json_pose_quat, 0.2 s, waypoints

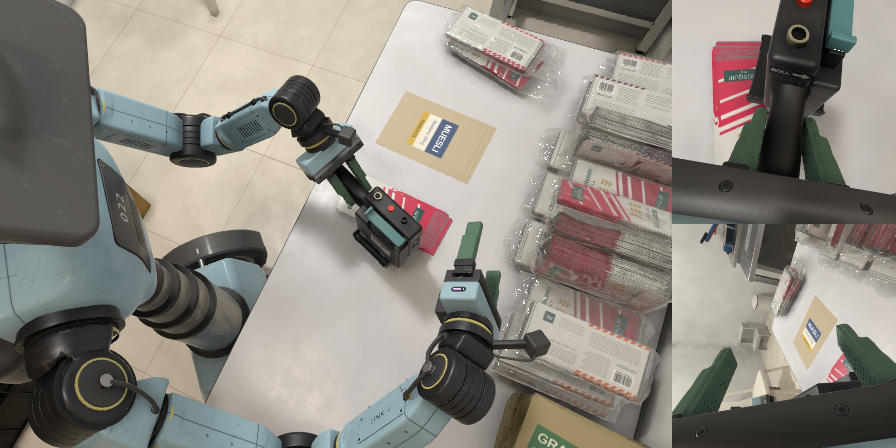R 569 -234 272, 59 72 -36, 16 -55 -82, 95. L 452 0 112, 26 -62 -74, -93 -38 0, 32. Camera 363 -384 999, 3 36 -93, 93 -35 -10
{"right": {"position": [0.569, -0.234, 0.272], "rotation": [0.469, -0.821, 0.080, -0.314], "gripper": 0.095}, "left": {"position": [0.452, 0.000, 0.112], "rotation": [0.198, 0.775, -0.521, 0.299], "gripper": 0.032}}

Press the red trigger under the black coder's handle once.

{"right": {"position": [0.569, -0.258, 0.283], "rotation": [0.455, -0.827, 0.065, -0.324]}, "left": {"position": [0.409, -0.034, 0.113], "rotation": [0.220, 0.746, -0.554, 0.297], "gripper": 0.000}}
